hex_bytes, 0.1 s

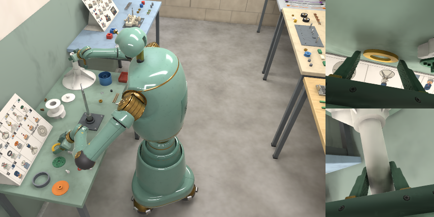R -640 1076 1672, -70 50 51, -59 0 -80, 39. L -608 1256 1009, -76 64 3, -4 0 -100, 76. Base. Camera 1992, 0 69 73, 100 0 0

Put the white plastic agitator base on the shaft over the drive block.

800800800800800800FFF7F780280A8008008004FA800800800
